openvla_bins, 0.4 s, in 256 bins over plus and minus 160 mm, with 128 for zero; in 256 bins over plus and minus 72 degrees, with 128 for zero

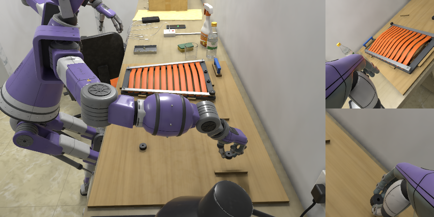R 222 150 839, 3 79 61, 96 -18 19, 19, tips 14 29 124, 24 63 126, 6 63 125, -10 40 62. L -297 -442 1408, 3 79 61, -96 -15 24, 96, tips 15 12 123, 21 -106 124, 4 -106 125, -13 -107 122. Base. Camera 1479, -3 -79 -61

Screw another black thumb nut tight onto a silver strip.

98 81 167 127 114 117 8 129 133 125 128 126 127 127 126 127 128 129 125 128 128 128 128 128 128 255 128 128 128 128 128 128 128 128 128 128 128 128 128 128 128
